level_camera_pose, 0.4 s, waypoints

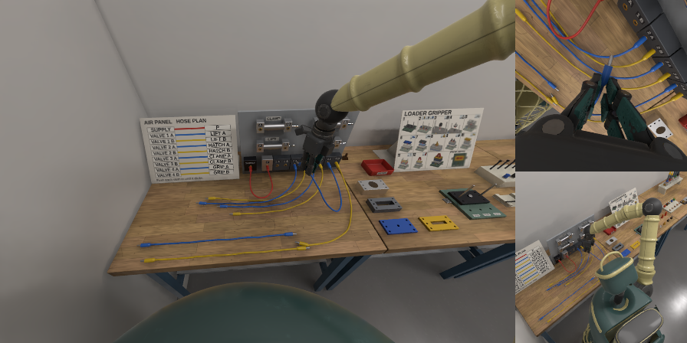R 186 418 471, -6 100 7, 81 0 59, 12. Head 6 43. Camera 610, 0 68 73, 100 0 0
R546604368494600507581500559012 E500500

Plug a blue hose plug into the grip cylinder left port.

R560605382498599511599500515000 E499500
